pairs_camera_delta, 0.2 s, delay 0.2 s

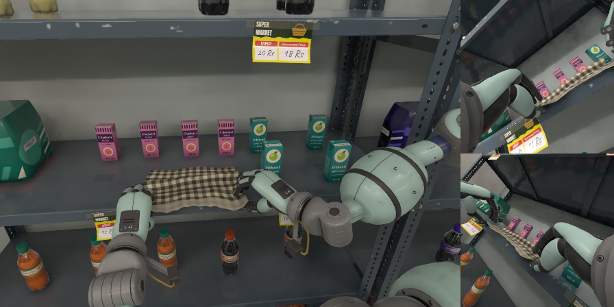R 27 101 661, -51 33 79, -46 -89 7, 18, tips 16 30 125, 21 62 126, 4 63 125, -12 64 122. L -180 114 639, -10 6 99, 6 100 -6, 14, tips 16 -32 125, 21 -60 126, 4 -60 126, -12 -60 122. Camera 1231, 0 -88 -48

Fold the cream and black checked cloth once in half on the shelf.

R: position x=+2 y=+1 z=-1 grip=-13 thumb thumb_x=+0 thumb_y=+9 thumb_z=-2 index index_x=+0 index_y=-7 index_z=-2 middle middle_x=+0 middle_y=-6 middle_z=-1 ring ring_x=+0 ring_y=-10 ring_z=+0 | L: position x=+0 y=+1 z=-2 grip=-14 thumb thumb_x=+0 thumb_y=-12 thumb_z=-3 index index_x=-1 index_y=+8 index_z=-2 middle middle_x=+0 middle_y=+7 middle_z=-2 ring ring_x=+0 ring_y=+9 ring_z=+0
